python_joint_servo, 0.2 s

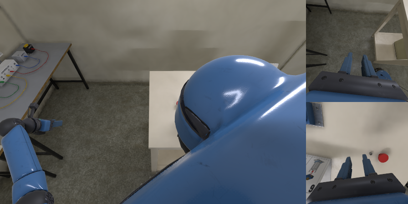R joints 71 35 60 0 -95 -41, 264 -742 111, 0 0 -100, 49 87 -1, 34. L joints -10 40 60 26 -77 132, 723 9 207, 31 -48 -82, -84 -54 0, 30. Torso joints 842. Base. Head -48 52. Camera 81 -56 876, 41 -46 -79, -74 -67 0
right.servo_j([1.233, 0.606, 1.052, -0.005, -1.654, -0.717])
right.gripper.move(0.034)
left.servo_j([-0.171, 0.704, 1.051, 0.447, -1.339, 2.306])
left.gripper.move(0.030)
torso.move(0.842)
base.move(0.000, 0.000, 0.000)
head.move(-0.839, 0.908)

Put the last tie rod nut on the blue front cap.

right.servo_j([1.171, 0.576, 1.023, 0.004, -1.599, -1.038])
left.servo_j([-0.172, 0.703, 1.053, 0.447, -1.340, 2.307])
head.move(-0.837, 0.908)
